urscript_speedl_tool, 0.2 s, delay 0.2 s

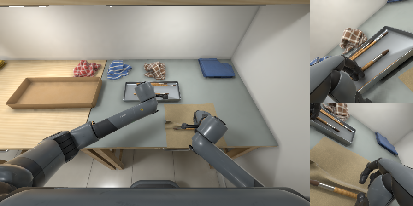R 203 595 290, 0 100 0, 28 0 96, 8, tips 17 29 107, 25 64 109, 6 44 75, -13 40 67. L -25 609 462, 0 100 0, 0 0 -100, 53, tips 17 -13 124, 27 -81 125, 6 -84 124, -13 -40 67. Base. Head 0 54. Camera 630, 0 81 58, 100 0 0

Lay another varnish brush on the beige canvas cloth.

speedl(in_tool([0.012, 0.015, -0.025, 0.00, 0.00, -0.07]), a=5) # right
rq_move(233) # right
set_thumb([0.000, 0.000, 0.000]) # right
set_index([0.000, 0.000, 0.000]) # right
set_middle([0.000, 0.000, 0.000]) # right
set_ring([0.000, 0.000, 0.000]) # right
speedl(in_tool([-0.005, -0.008, -0.004, 0.00, 0.00, 0.00]), a=5) # left
rq_move(80) # left
set_thumb([0.000, 0.011, 0.000]) # left
set_index([0.005, -0.020, 0.000]) # left
set_middle([0.000, 0.007, 0.000]) # left
set_ring([0.000, 0.000, 0.000]) # left
set_base([0.000, 0.000, 0.00])
set_head([0.00, 0.00])
